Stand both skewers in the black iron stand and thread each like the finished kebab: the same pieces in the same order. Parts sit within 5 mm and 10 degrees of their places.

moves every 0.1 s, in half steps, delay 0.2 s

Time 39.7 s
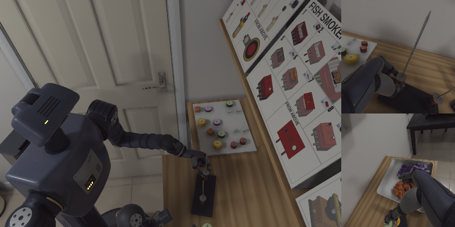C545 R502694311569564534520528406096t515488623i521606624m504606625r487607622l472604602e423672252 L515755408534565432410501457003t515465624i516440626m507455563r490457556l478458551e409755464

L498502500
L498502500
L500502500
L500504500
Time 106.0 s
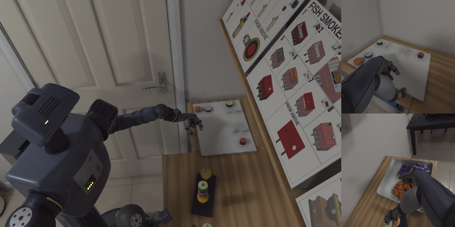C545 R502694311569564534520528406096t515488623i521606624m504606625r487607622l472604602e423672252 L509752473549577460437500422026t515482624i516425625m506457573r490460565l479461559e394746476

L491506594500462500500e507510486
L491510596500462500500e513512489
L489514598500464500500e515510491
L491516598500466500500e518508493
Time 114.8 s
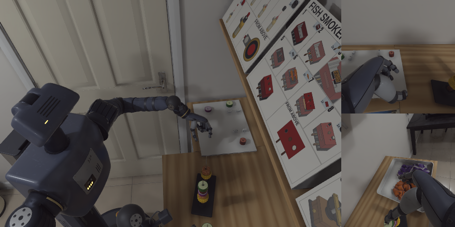C545 R502694311569564534520528406096t515488623i521606624m504606625r487607622l472604602e423672252 L516748460520579441406499466034t515487624i515419625m506457574r490460566l478461560e406730496

L501510592504460500500
L503510588502460500500
L507512585502462502500
L509514589502462502500
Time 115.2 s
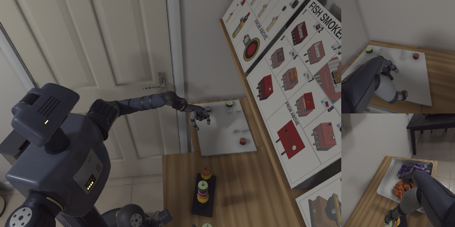C545 R502694311569564534520528406096t515488623i521606624m504606625r487607622l472604602e423672252 L517750481535580451420499440034t515487624i515419625m506457574r490460566l478461560e402734493

L509516597502460500500
L506518603502462500500
L506520605502464500500e518506497
L507524599504466500500e522502501
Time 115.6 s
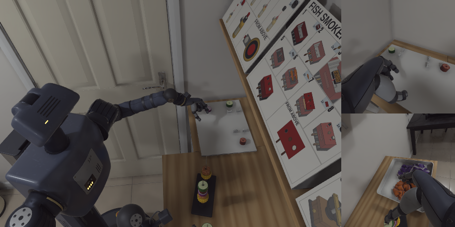C545 R502694311569564534520528406096t515488623i521606624m504606625r487607622l472604602e423672252 L519753502547580464440499420034t515487624i515419625m506457574r490460566l478461560e404737490

L507526589504472500500e526504499
L508524569502480500500
L509518549502486500500
L507510524
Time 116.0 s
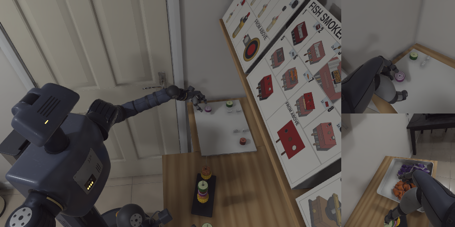C545 R502694311569564534520528406096t515488623i521606624m504606625r487607622l472604602e423672252 L521759523554581476460500408034t515487624i515419625m506457574r490460566l478461560e409737490

hold
L500498500500500500500
hold
hold
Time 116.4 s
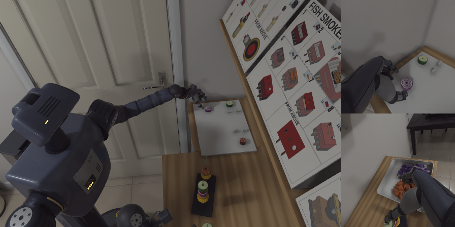C545 R502694311569564534520528406096t515488623i521606624m504606625r487607622l472604602e423672252 L522761528555581479464500407034t515487624i515419625m506457574r490460566l478461560e411737490

L510512497
L518524493
L523532491
L523534491t500495500i500504500
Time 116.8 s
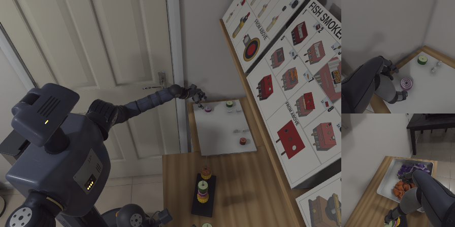C545 R502694311569564534520528406096t515488623i521606624m504606625r487607622l472604602e423672252 L524763527555581479464500407034t515487624i515419625m506457574r490460566l478461560e413738490

L514530493t500487500i500512500
L506520496i500512500
Lt500493500i500508500
Li501504499l501500499
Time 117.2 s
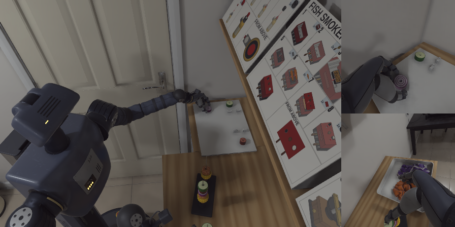C545 R502694311569564534520528406096t515488623i521606624m504606625r487607622l472604602e423672252 L528769526554581479464500407023t515480624i515426625m506457574r490460566l478461560e416740488

Lt500491498i501511497m500500497r500500497l501500498
Lt500485496i502517495l501500497
Li502516496m500500497r500500497
Lt500483496i502517496m500500497r500500497l501500498
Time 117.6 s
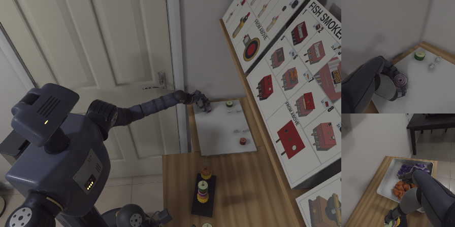C545 R502694311569564534520528406096t515488623i521606624m504606625r487607622l472604602e423672252 L528769525555581479464500407021t516478624i515428625m507457572r490460564l479460558e416740488

L500490500m500500497r500500497l500500498
L500470500m500500497l500500498
L501450484m500500497r500500497l500500498
L502436456500502500500e500492508
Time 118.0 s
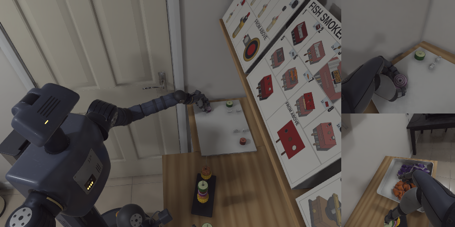C545 R502694311569564534520528406096t515488623i521606624m504606625r487607622l472604602e423672252 L528767525554581479464500407020t515478624i514429625m507457568r490460561l479460555e416740488

L502434430500508500500t501483496m500500497r500499497l500499498e496492508
L499440416500514500500e492494506
L497446410500522500500
L497446412500528500500m500499498r500499499l500499498
